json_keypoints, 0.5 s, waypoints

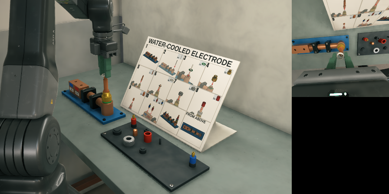R 514 278 174, 0 0 -100, -16 -99 0, 25. Base. Camera -155 -508 555, 68 60 -42, 66 -75 0
{"arm": {"points": [514.7, 277.6, 293.7, 518.0, 299.9, 173.7, 510.7, 255.6, 173.7]}, "base": [0.0, 0.0, 0.000]}

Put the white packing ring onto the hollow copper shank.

{"arm": {"points": [513.5, 275.7, 283.5, 514.8, 285.7, 163.5, 511.5, 266.0, 163.4]}, "base": [0.0, 0.1, 0.000]}
